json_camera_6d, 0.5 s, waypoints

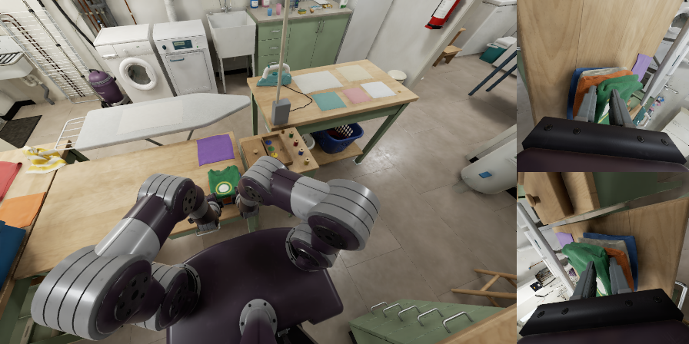R -97 94 838, -28 -17 95, 14 97 22, 26. L -207 123 818, -14 -21 97, -28 -93 -24, 26. Base. Camera 1640, 0 -55 -83
{"right": {"position": [-0.097, 0.094, 0.838], "rotation": [0.952, -0.188, 0.243, 0.136, 0.967, 0.218], "gripper": 0.026}, "left": {"position": [-0.207, 0.123, 0.818], "rotation": [-0.951, 0.301, -0.070, -0.276, -0.930, -0.242], "gripper": 0.026}, "base": [0.000, 0.000, 0.000]}

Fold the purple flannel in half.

{"right": {"position": [-0.095, 0.103, 0.831], "rotation": [0.950, -0.189, 0.249, 0.148, 0.974, 0.172], "gripper": 0.026}, "left": {"position": [-0.203, 0.132, 0.810], "rotation": [-0.950, 0.303, -0.077, -0.283, -0.939, -0.196], "gripper": 0.026}, "base": [0.000, 0.000, 0.000]}
